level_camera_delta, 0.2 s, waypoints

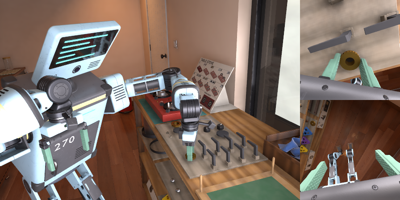R -269 370 600, 0 100 0, -60 0 -80, 110. L 127 552 843, 0 100 0, -30 0 -96, 43. Base. Camera 1479, -3 33 94, 100 8 0

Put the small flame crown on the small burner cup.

R500500500 L500488500500500500490 B500500500
